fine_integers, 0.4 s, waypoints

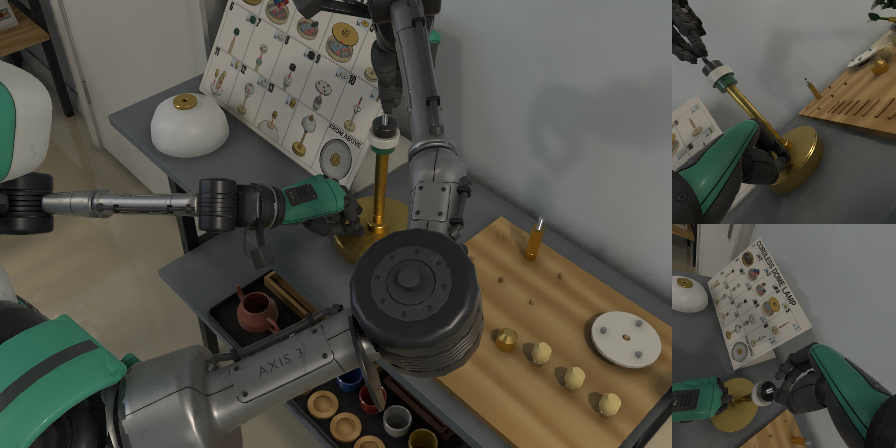R 611 -112 249, 0 -1 -100, 86 51 -1, 5, tips 15 37 125, 23 63 126, 6 51 125, -10 40 66, -21 39 59. L 565 -94 21, 46 -24 -86, -76 40 -51, 0, tips 9 -54 119, 16 -58 127, 6 -44 70, -10 -42 61, -21 -40 56. Base. Camera -13 -540 770, 55 45 -71, 64 -77 1
61107,-11215,24902,15468,27281,-192,505,1514,3664,12479,2340,6262,12556,629,5076,12550,-999,4001,6621,-2125,3913,5934,56469,-9372,2063,-14472,23828,-6589,0,923,-5379,11876,1554,-5803,12717,645,-4439,6953,-980,-4152,6120,-2108,-4000,5588,0,0,0

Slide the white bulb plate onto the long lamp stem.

61454,-11285,24674,15486,27308,-211,25,1515,3682,12494,2345,5650,12565,629,5684,12556,-1008,4021,6563,-2099,3916,5937,56717,-9228,-89,-14686,24037,-6163,38,1553,-4768,12239,1803,-4165,12219,652,-4385,6932,-998,-4149,6066,-2067,-4004,5608,-17,4,-1
